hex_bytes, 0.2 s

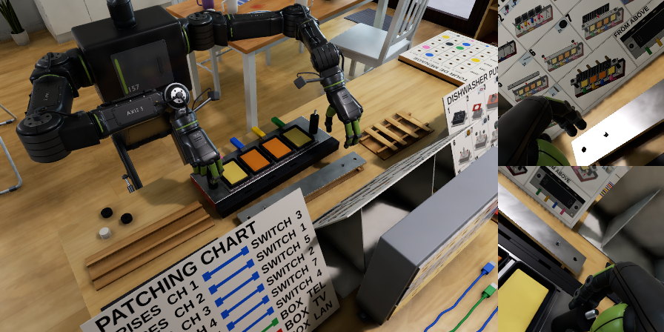R -135 678 644, 0 100 -1, 59 0 -81, 19, tips 16 30 124, 24 63 125, 6 64 125, -10 43 56, -22 42 51. L 228 664 764, 1 100 0, -55 0 83, 64, tips 15 -7 124, 24 -87 125, 6 -87 125, -10 -40 66, -22 -39 60. Base. Camera 767, -3 71 70, 100 5 0

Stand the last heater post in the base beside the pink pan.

80A805831800800800F227F775E84380685C82280485883180080080080080080082A6AF9027F581E8354A67FF812801800800800800800800800800800800800800800800800
